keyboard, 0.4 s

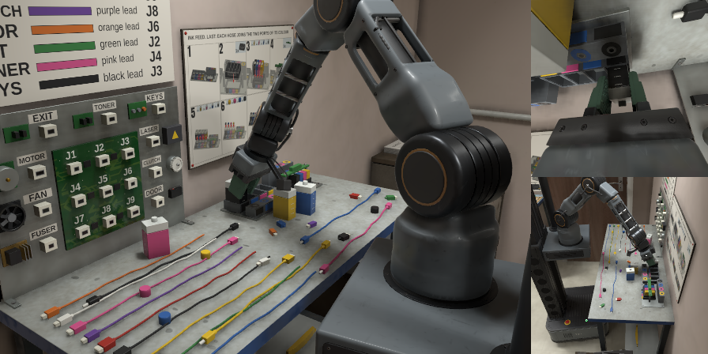R -56 389 1091, -37 89 27, -58 0 -81, 30. Base. Camera 1301, 0 32 95, 100 0 0

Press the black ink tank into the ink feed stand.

> f1 z11
